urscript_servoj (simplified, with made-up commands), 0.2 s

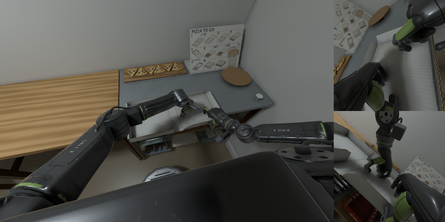R joints 29 85 -86 124 -50 -36 120, 362 -314 856, 40 9 -91, 89 22 41, 31, tips 16 15 107, 16 78 108, 6 44 74, -10 40 66, -22 39 60. L joints 60 -15 -88 54 48 -53 25, 447 -224 822, -7 9 -99, -63 77 12, 32, tips 16 -16 107, 16 -81 107, 6 -44 74, -10 -40 66, -21 -39 60. Torso joints 477. Base. Head -13 56. Camera 87 -19 1433, 54 -12 -83, -22 -97 0
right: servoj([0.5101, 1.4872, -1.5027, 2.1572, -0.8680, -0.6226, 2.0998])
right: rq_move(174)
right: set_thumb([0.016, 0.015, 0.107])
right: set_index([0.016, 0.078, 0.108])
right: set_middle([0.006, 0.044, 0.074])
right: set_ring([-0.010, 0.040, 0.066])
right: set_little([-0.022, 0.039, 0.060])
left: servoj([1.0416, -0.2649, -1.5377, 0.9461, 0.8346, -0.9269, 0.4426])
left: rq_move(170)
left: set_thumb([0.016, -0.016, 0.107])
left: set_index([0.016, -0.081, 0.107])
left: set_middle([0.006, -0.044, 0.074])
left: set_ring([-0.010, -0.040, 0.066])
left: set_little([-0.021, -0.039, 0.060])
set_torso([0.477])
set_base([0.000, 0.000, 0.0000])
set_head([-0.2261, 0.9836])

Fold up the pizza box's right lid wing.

right: servoj([0.5382, 1.4582, -1.4780, 2.1182, -0.8039, -0.5850, 2.0577])
right: rq_move(188)
right: set_thumb([0.015, 0.019, 0.104])
right: set_middle([0.006, 0.043, 0.074])
right: set_little([-0.021, 0.039, 0.059])
left: servoj([1.0270, -0.2861, -1.5496, 0.8953, 0.8547, -0.9329, 0.4126])
left: rq_move(159)
left: set_thumb([0.016, -0.015, 0.107])
left: set_index([0.015, -0.088, 0.113])
left: set_ring([-0.010, -0.041, 0.066])
set_base([0.000, 0.000, 0.0001])
